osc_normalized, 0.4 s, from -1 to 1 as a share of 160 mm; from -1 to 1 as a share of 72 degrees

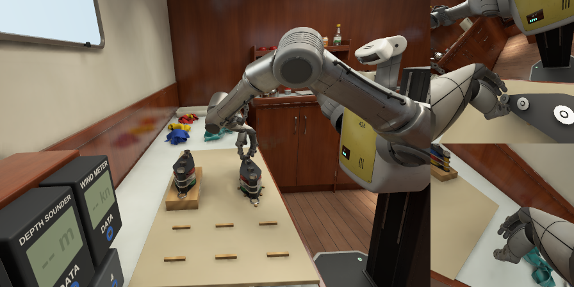R 501 -424 975, 0 0 -100, 100 0 0, 35, tips 14 25 134, 26 76 135, 7 76 135, -11 44 71. L 501 -71 918, 0 1 -100, 73 68 1, 30, tips 15 -28 134, 26 -73 135, 6 -74 135, -11 -44 71. Base. Camera 593 819 1269, 3 -95 -32, -100 -1 -6

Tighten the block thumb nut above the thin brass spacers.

[-0.002, 0.000, 0.001, 0.000, 0.000, 0.000, 0.33, 0.000, 0.000, 0.000, 0.000, 0.000, 0.000, 0.000, 0.000, 0.000, 0.000, 0.000, 0.000, 0.002, -0.008, -0.004, 0.003, 0.001, 0.654, 0.43, 0.000, 0.000, 0.000, 0.000, 0.000, 0.000, 0.000, 0.000, 0.000, 0.000, 0.000, 0.000, 0.000, 0.000, 0.000]
